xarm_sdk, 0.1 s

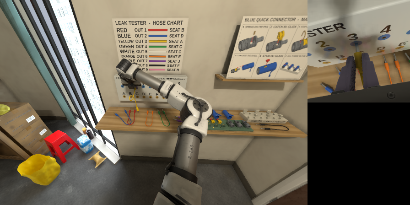R 906 84 1076, 67 -7 -74, -11 -99 0, 13. Base. Camera 259 -5 1365, 84 -5 -54, -6 -100 0
arm.set_servo_cartesian([906.4, 83.9, 1076.3, 179.8, -42.0, -5.9])
arm.set_gripper_position(97)
base.move(0.0, 0.0, 0.0)

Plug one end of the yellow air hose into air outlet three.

arm.set_servo_cartesian([923.3, 81.8, 1076.3, 179.8, -42.3, -5.9])
arm.set_gripper_position(0)
base.move(0.0, -0.1, 0.0)
